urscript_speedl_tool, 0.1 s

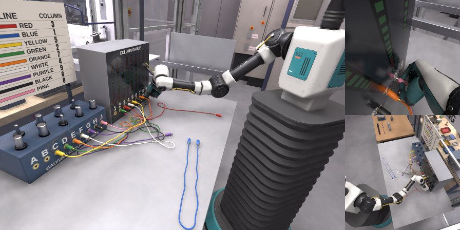R -123 482 1061, -52 85 -9, 24 24 94, 1, tips 17 35 106, 19 57 109, 7 44 65, -10 42 58, -22 41 53. Base. Camera 515, 4 48 87, 100 -8 0

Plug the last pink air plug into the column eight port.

speedl(in_tool([0.006, -0.004, -0.011, 0.00, 0.00, 0.00]), a=5)
rq_move(255)
set_thumb([0.000, 0.000, 0.000])
set_index([0.000, 0.000, 0.000])
set_middle([0.000, 0.000, 0.000])
set_ring([0.000, 0.000, 0.000])
set_little([0.000, 0.000, 0.000])
set_base([0.000, 0.000, 0.00])
